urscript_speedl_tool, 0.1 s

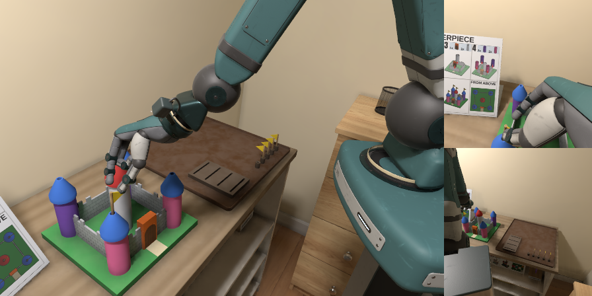R -154 333 422, -31 83 -46, -77 7 63, 9, tips 15 30 125, 16 64 126, 6 43 74. Base. Camera 557, 4 51 86, 100 -9 0

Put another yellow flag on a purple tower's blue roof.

speedl(in_tool([-0.184, -0.002, -0.111, 0.32, -1.01, -0.51]), a=5)
rq_move(225)
set_thumb([0.000, 0.000, 0.000])
set_index([0.000, 0.000, 0.000])
set_middle([0.000, 0.000, 0.000])
set_base([0.000, 0.000, 0.00])
